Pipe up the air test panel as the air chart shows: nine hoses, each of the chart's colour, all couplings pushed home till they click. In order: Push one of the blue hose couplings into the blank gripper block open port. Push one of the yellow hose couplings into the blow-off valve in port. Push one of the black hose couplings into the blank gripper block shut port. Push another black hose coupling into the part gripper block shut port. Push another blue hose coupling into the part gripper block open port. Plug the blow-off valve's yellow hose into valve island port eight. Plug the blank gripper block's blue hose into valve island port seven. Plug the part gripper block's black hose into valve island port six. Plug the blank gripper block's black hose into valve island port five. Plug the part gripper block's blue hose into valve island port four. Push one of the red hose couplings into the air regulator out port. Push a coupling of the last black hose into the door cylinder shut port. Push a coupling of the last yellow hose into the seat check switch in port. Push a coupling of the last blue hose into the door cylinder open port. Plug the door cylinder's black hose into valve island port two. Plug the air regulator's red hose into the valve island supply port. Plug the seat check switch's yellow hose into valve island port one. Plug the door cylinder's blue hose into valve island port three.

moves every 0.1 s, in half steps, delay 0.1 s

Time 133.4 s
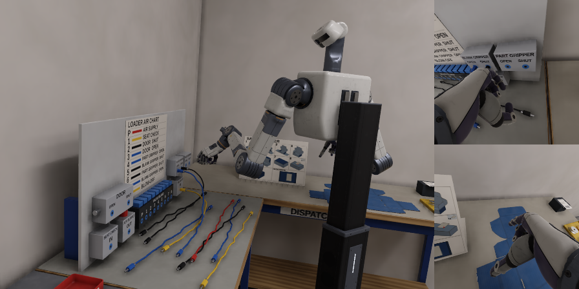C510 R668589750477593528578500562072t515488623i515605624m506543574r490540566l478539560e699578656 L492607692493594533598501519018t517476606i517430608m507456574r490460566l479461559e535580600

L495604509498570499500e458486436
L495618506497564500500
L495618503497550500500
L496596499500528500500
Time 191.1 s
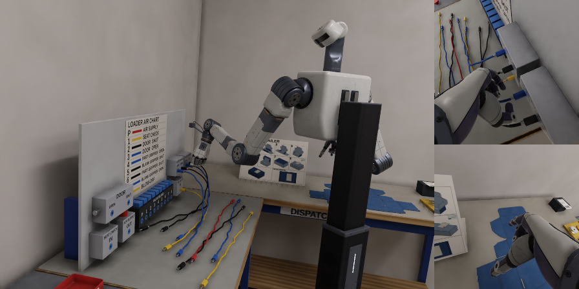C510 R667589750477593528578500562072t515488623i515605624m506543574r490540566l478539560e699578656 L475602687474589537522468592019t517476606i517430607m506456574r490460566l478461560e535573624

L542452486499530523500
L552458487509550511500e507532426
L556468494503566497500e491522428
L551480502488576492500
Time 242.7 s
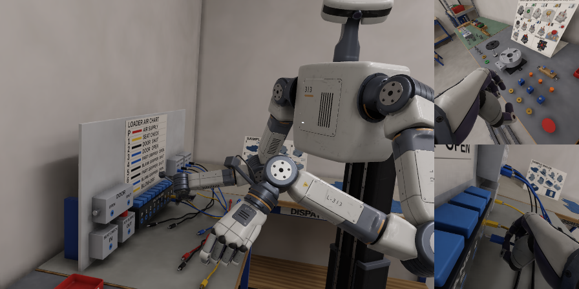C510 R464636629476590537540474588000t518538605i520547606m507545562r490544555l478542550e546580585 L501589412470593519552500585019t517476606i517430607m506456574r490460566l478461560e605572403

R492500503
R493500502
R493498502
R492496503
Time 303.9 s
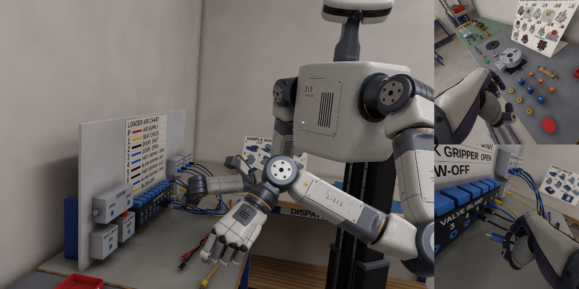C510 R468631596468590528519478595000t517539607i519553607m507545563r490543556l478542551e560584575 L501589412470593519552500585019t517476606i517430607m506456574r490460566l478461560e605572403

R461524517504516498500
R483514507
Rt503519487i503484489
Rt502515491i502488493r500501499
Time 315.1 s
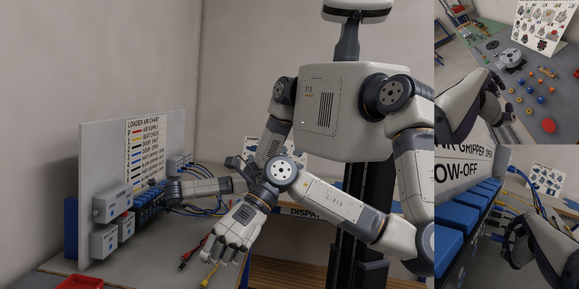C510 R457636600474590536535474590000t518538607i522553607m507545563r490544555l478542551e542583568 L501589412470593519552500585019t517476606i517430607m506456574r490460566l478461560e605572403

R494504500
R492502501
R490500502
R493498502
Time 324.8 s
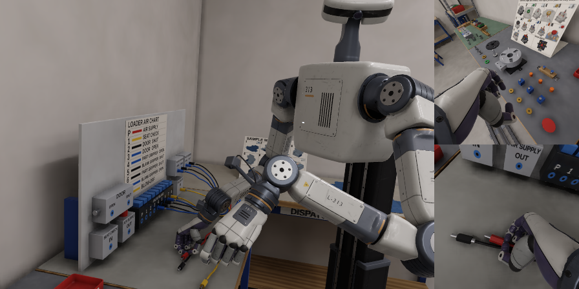C510 R481647526502591460410519540000t519534605i520548606m506543572r490540564l479539558e560578593 L501589412469593519552500585019t517476606i517430607m506456574r490460566l478461560e605572403

Rt501518490m500500497r500500497l501500498
Ri504482486m500500497r500500497l500500498
Rt502519489m500500497r500500497l500500498
Ri504482485m500500497r500500497l500500498
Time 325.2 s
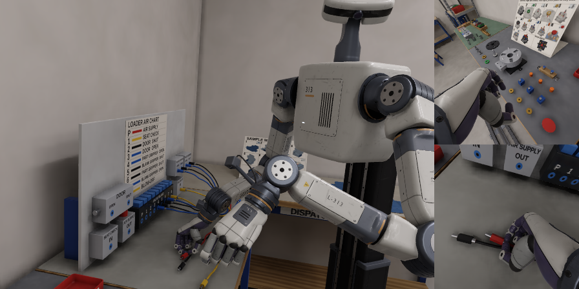C510 R481647526502591459410519540000t518535606i520549608m506544569r490540561l479539555e560578593 L501589412469593519552500585019t517476606i517430607m506456574r490460566l478461560e605572403

R502512504m500500497l500501498
R502508504m500500497r500501498l500501498
R502500504m500500497
R502490504m500501498l500501499
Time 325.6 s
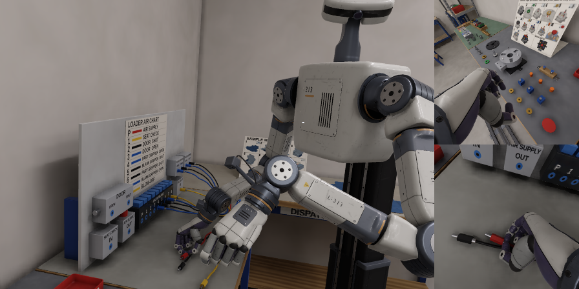C510 R481646526502591460410519539000t518535606i520550608m506544565r491541558l479540552e560578593 L501589412470593519552500585019t517476606i517430607m506456574r490460566l478461560e605572403

R503478503r499501499e498492511
R503462500t502515491i504485488m500501499l500501499
R503450500t501511494i502488491m500501498r499501498l500501499
R502458501t501510495i502490492m500501499r500501499
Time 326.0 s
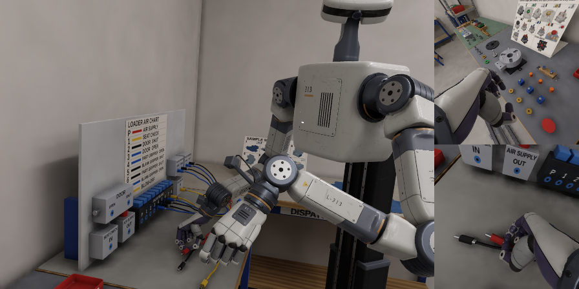C510 R482640526502592460410519540000t517535606i519550609m506545563r490542556l478541551e560576595 L501589412470593519552500585019t517476606i517430607m506456574r490460566l478461560e605572403

R499478502r500502499
Ri502488491
R498500499i502489492
hold
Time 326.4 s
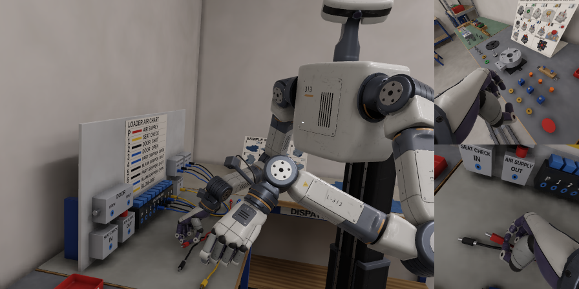C510 R482637526502592460410519540000t517535606i520550609m506546562r490543556l478542551e560576596 L501589412470593519552500585019t517476606i517430607m506456574r490460566l478461560e605572403

hold
hold
R489484498502514501500
R474468496502530501500
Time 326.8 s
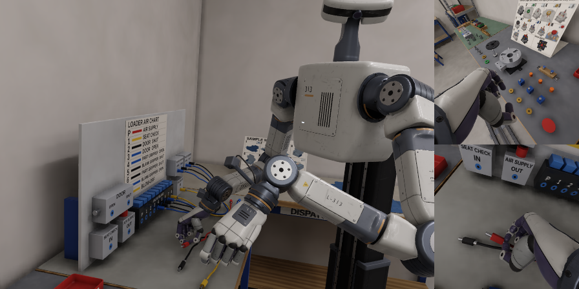C510 R482637526502592460410519540000t517535606i519550609m506546562r490543556l478542551e560576596 L501589412470593519552500585019t517476606i517430607m506456574r490460566l478461560e605572403

R456466493502552504500i503488491e501534426
R446478492505566504500t502513494i503487490e492542400
R440486490503576503500t502514492i504485488e483540381
R439488494500578500500t502516491i504484487e461526393
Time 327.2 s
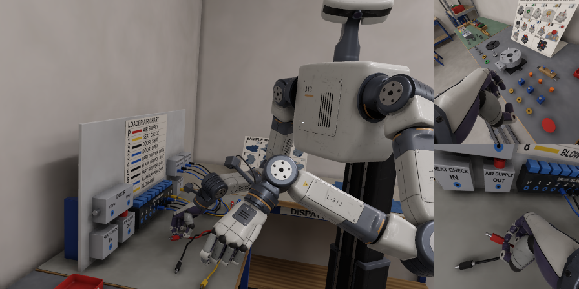C510 R472631526486592464431517570000t517535606i519550609m506546562r490543556l478542551e560582584 L501589412470593519552500585019t517476606i517430607m506456574r490460566l478461560e605572403

R442492502493576496500t503518489i505482485e437510429
R443494516486574495500t502517490i504483486e429500456
R446496525478572494500t502515492i504485488e434494472
R445498526471570496500t502516491i504484487e447492469
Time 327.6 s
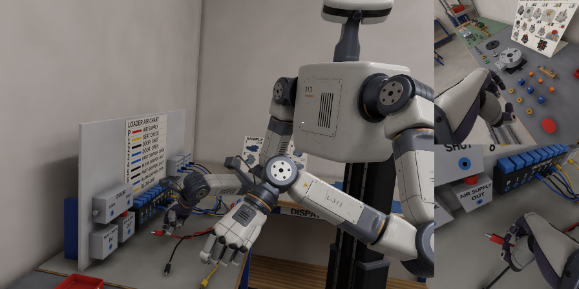C510 R460630527470590469475524594000t517535606i519550609m506546562r490543556l478542551e550585568 L501589412470593519552500585019t517476606i517430607m506456574r490460566l478461560e605572403

R438512528469568499500t502514492i503485488e446490476
R432526528472562502500t502513493i503486489e449490473
R440534522483542501500t502511494i503488491e458490479
R457534513t502512493i503487490
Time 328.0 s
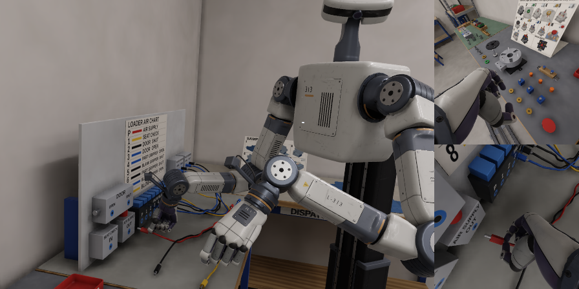C510 R447633533456584468517543589000t517535606i520550609m506546562r490543556l478542551e539583563 L501589412470593519552500585019t517476606i517430607m506456574r490460566l478461560e605572403

R481522507499504502500t502514492i503485488
R495508503t503516491i504484487
hold
Rt502511494i503488491
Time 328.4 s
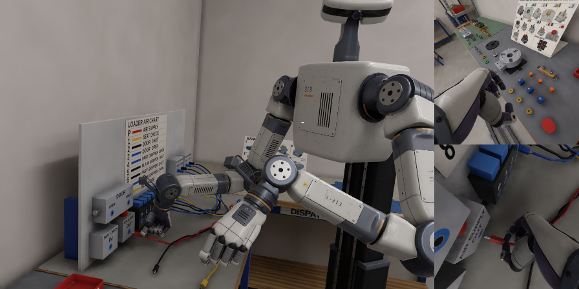C510 R443637534454583469521544587000t517535607i519550609m506546562r490543556l478542551e535582561 L501589412470593519552500585019t517476606i517430607m506456574r490460566l478461560e605572403

Rt501510495i502489492
Rt502510495
hold
hold
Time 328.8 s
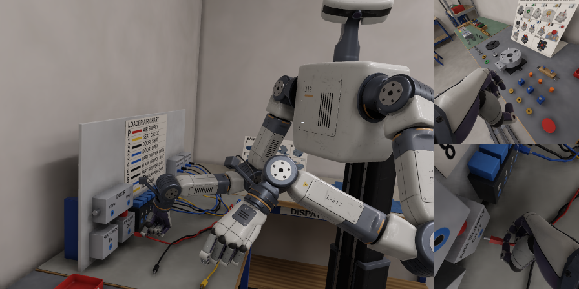C510 R443637534454583469520544587000t517535607i520550609m506546562r490543556l478542551e535582561 L501589412470593519552500585019t517476606i517430607m506456574r490460566l478461560e605572403

hold
R498496506
R495496512
R494496510
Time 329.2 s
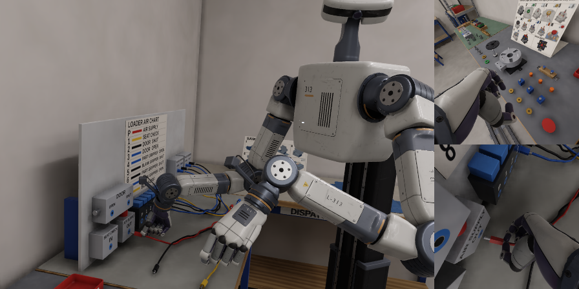C510 R443636535454583469520544587000t517535607i520550609m506546562r490543556l478542551e535582561 L501589412470593519552500585019t517476606i517430607m506456574r490460566l478461560e605572403

hold
hold
hold
R499502502
R497504500
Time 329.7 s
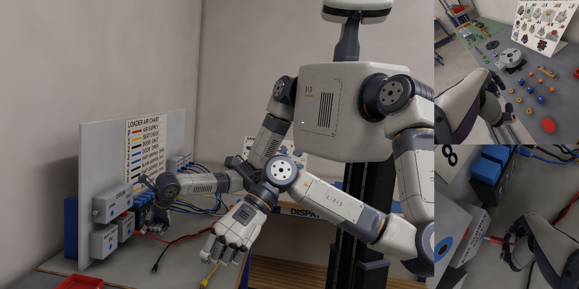C510 R442636536454583469520544587000t517535607i520550609m506546562r490543556l478542551e534582562 L501589412470593519552500585019t517476606i517430607m506456574r490460566l478461560e605572403

R494502500
R493500499
R492498501
R492500501
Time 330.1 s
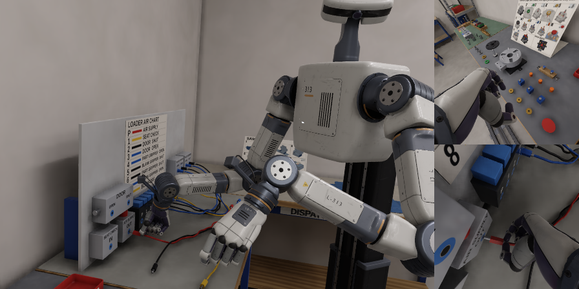C510 R441636536454583469520544587000t517535607i520550609m506546562r490543556l478542551e534582561 L501589412470593519552500585019t517476606i517430607m506456574r490460566l478461560e605572403

R492498501
R491496498
Rt502511494i502488491
Rt502513493i503487490
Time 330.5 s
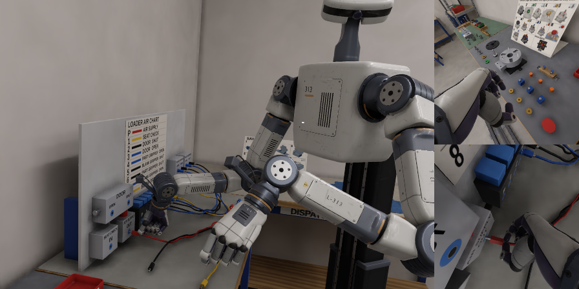C510 R440636536454583469520544587000t517535607i520550609m506546562r490543556l478542551e532581561 L501589412470593519552500585019t517476606i517430607m506456574r490460566l478461560e605572403

Rt502515492i503485488
Rt503516491i504484487
Rt503518489i504482485
R493496499t503520488i505481484
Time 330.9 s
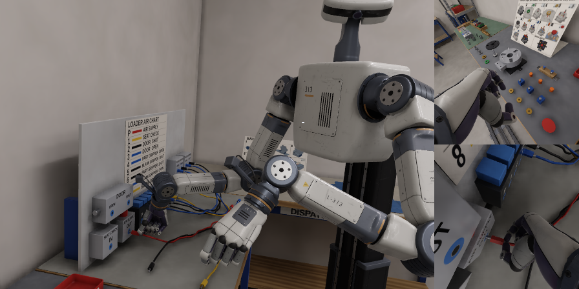C510 R440636536454583469520544588000t517535607i519550608m506546562r490543556l478542551e532581561 L501589412470593519552500585019t517476606i517430607m506456574r490460566l478461560e605572403

R489494498
R480492498
R473494503
R472498505
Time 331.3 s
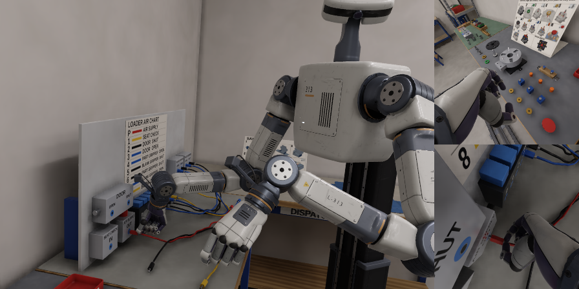C510 R439635535455583469521544587000t517535607i519550608m506546562r490543556l478542551e531581560 L501589412469593519552500585019t517476606i517430607m506456574r490460566l478461560e605572403

R471496506
R469496505
hold
R485500502
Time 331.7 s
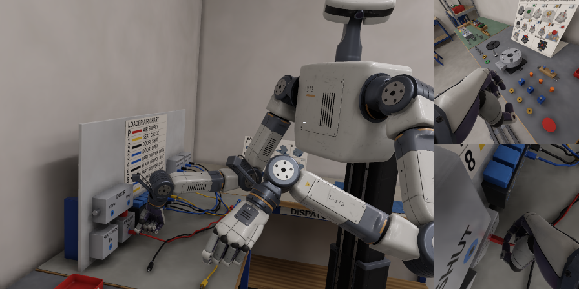C510 R437635535455584469521544588000t517535607i519550608m506546562r490543556l478542551e529580559 L502589412469593519552500585019t517476606i517430607m506456574r490460566l478461560e605572403

R497500500
R501502498
R503502500
hold
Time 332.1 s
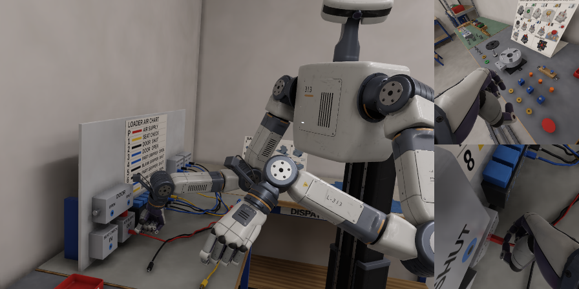C510 R437635535454583469520544587000t517535607i519550608m506546562r490543556l478542551e530580560 L501589412470593519552500585019t517476606i517430607m506456574r490460566l478461560e605572403

hold
Rt503516490i504484487
Rt502513492i503486489
Rt502508495i502494493m500500502r500499502l500499501
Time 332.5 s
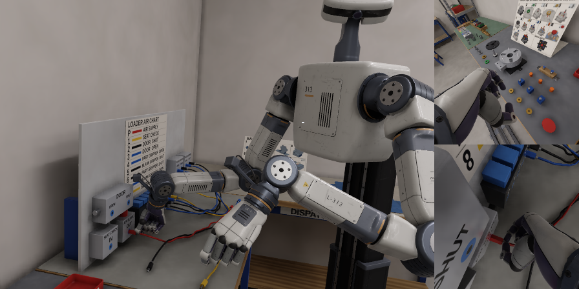C510 R438635535454583469520544587000t517535607i519550609m506546562r490543556l478542551e531581560 L501589412470593519552500585019t517476606i517430607m506456574r490460566l478461560e605572403

R501500498t501498500i499509498m500498506r500497505l501499503
Rt500490500i498519500m500497508r500498505l501498507
Rt500489500i498520500m500499508r500498508l500499505
Rt499490501i498512501
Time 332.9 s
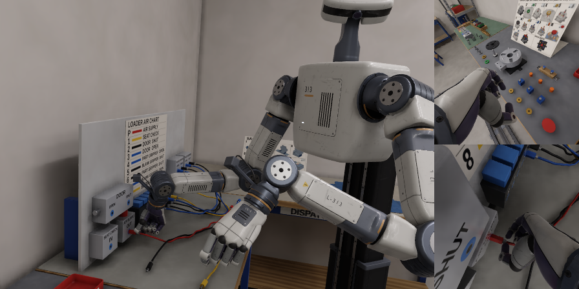C510 R438635535454583469520544587009t517529606i518563608m506543569r490541561l479540555e531581560 L501589412470593519552500585019t517476606i517430607m506456574r490460566l478461560e605572403

Rt500496500m500501504r500500504l500500502
Rt500499500
hold
R500496503l501500501
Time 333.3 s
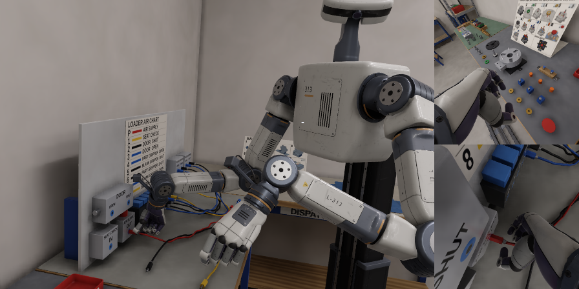C510 R438635535454583469520544587019t517523606i517570608m506544574r490540566l478540558e531581560 L501589412470593519552500585019t517476606i517430607m506456574r490460566l478461560e605572403

R503492505503500500500
R508482509518500495500
R512472511538500491500l500499501
R517460507553500488500
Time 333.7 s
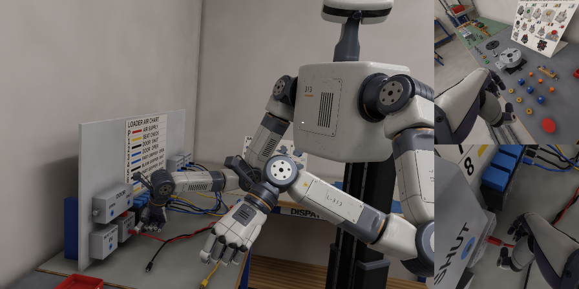C510 R439631537457588479522533592018t517524606i517570608m506544574r490540566l479539559e529580559 L501589412470593519552500585019t517476606i517430607m506456574r490460566l478461560e605572403

R527456503559498488500
R540450490555486489500e485494492
R550452477543472493500e504502514
R545472467525452498500e522508538
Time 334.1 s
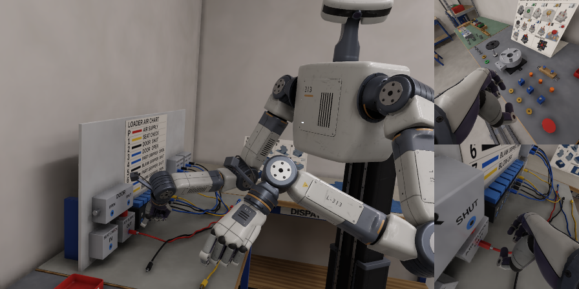C510 R447622537463593508514496599018t517524606i517570608m506544574r490540566l479539560e526579557 L501589412470593519552500585019t517476606i517430607m506456574r490460566l478461560e605572403

R533492457508434499500e532510555
R520508453500424497500e528504568
R514512451497422497500e519498570
R510512450497424497500e513490570
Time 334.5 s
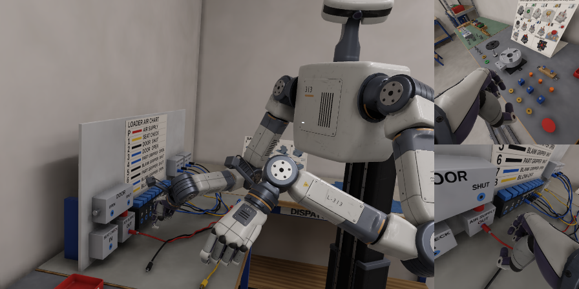C510 R451622528463593496472493596018t517524606i517570608m506544574r490540566l479539560e531580566 L501589412470593519552500585019t517476606i517430607m506456574r490460566l478461560e605572403

R511512448494424498500e504486568
R511512448495422496500e497480567
R512512450495422496500e490476566
R510508450495424496500e481470558
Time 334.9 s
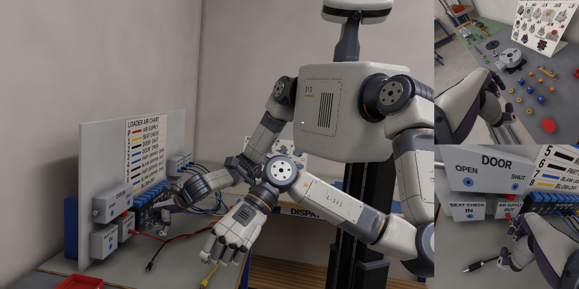C510 R454624517473593477427495568018t517524606i517570608m506544574r490540566l479539560e532577579 L501589412470593519552500585019t517476606i517430607m506456574r490460566l478461560e605572403

R508512448497422495500e472466550
R507532447497424495500e468468533
R505554451498432496500e467474516
R504568469497456497500
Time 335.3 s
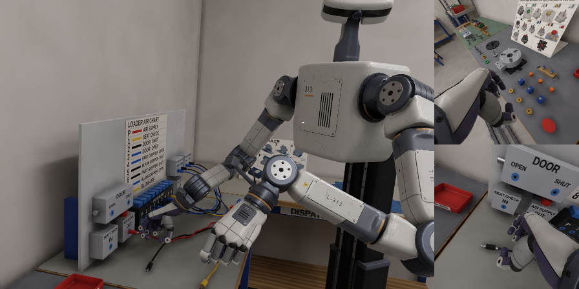C510 R456629506491594466403499523018t517524606i517570608m506544574r490540566l479539560e527572588 L501589412470593519552500585019t517476606i517430607m506456574r490460566l478461560e605572403

R501564487498480499500
R501542498
hold
hold
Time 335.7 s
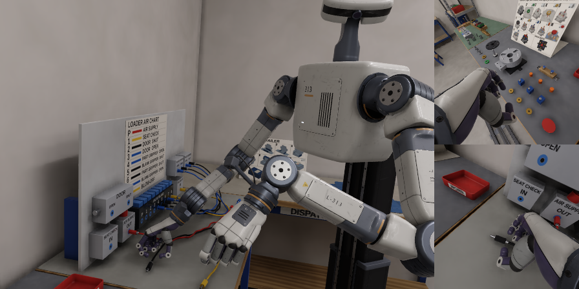C510 R457640504497594465400500509018t517524606i517570608m506544574r490540566l479539560e525571587 L501589412470593519552500585019t517476606i517430607m506456574r490460566l478461560e605572403

hold
hold
R490512505500498500500t501505500i501495500
R485522508500496500500
R485530508500496500500t500504500i501495500
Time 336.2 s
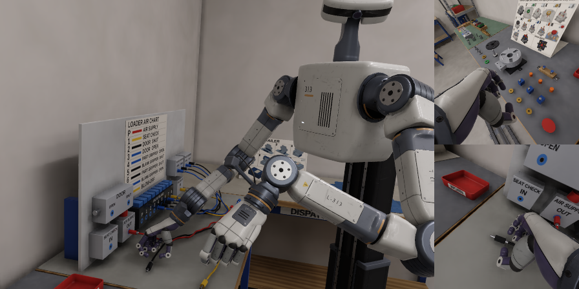C510 R456640504497593465400500509017t517525606i517569608m506544574r490540566l479539560e525571587 L501589412470593519552500585019t517476606i517430607m506456574r490460566l478461560e605572403

R490530505i500497500
R496528502t500501500
R497522500t500502500
R498514499t500502499i501495498m500500499r500500499l500500499
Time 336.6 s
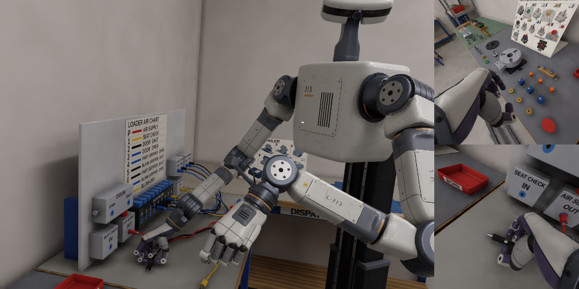C510 R454646505498593465400500507010t517529606i518564608m506544574r490540566l479539560e525572585 L501589412470593519552500585019t517476606i517430607m506456574r490460566l478461560e605572403

Rt500501500i500499500m499500500r500499500l500501500
R500504500500498500500t500502499i501497499m500500499r500500499l500500499
R500504500t500506498i501495498m500500497r500500497l501500498
Rt500505499l501500497
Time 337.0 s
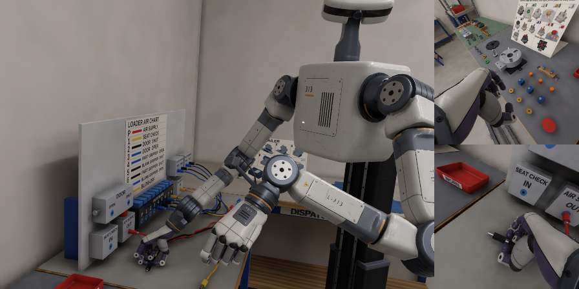C510 R454647505498593464400500506007t518531605i518561607m506544574r490540566l478539559e525572584 L501589412469593519552500585019t517476606i517430607m506456574r490460566l478461560e605572403

Rt501508498i501492497m500500497r500500497
Rt501514494i502488494m500500497r500500497l500500498
R500500500t502516493i503486493m500500497l500500498
Rt501511495i502491496m500500497r500500497l501501498
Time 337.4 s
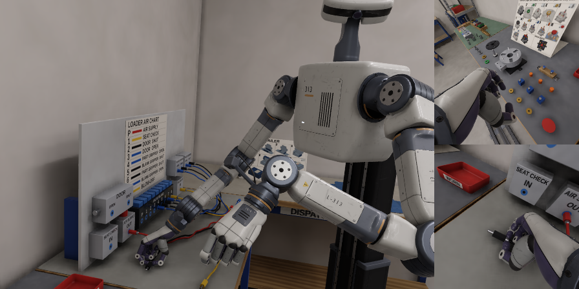C510 R454648505498593464400500506000t519538604i519554604m506544569r490540562l479539556e525572584 L501589412470593519552500585019t517476606i517430607m506456574r490460566l478461560e605572403

Rt500506498i501494499m500500497l501501498
Rt500505498i501495499m500500497r500501497l500501498
Ri501494498m500500497l500500498
R502500501t500507497l500501498
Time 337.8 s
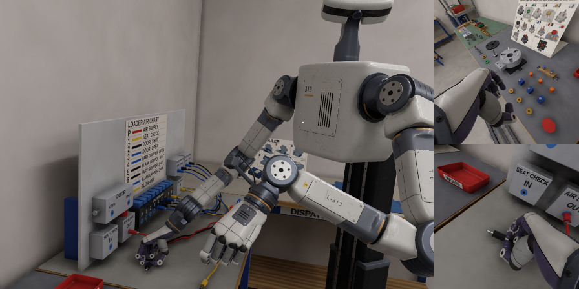C510 R454647505498593464400500506000t518538605i519555606m506544566r490540559l479540553e525572584 L501589412470593519552500585019t517476606i517430607m506456574r490460566l478461560e605572403

R500494500i501493497m500501498r500501498
R500488500l500501499
R498480499r499501499
R500472500r499502499
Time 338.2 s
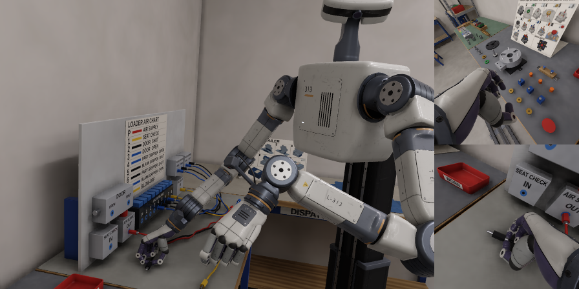C510 R454646505498593464400500506000t518538605i519555607m506545563r490541556l479541551e525572584 L501589412470593519552500585019t517476606i517430607m506456574r490460566l478461560e605572403

R500462500
R500452500e489484522
R500458500e487486518
R501476498e492490509
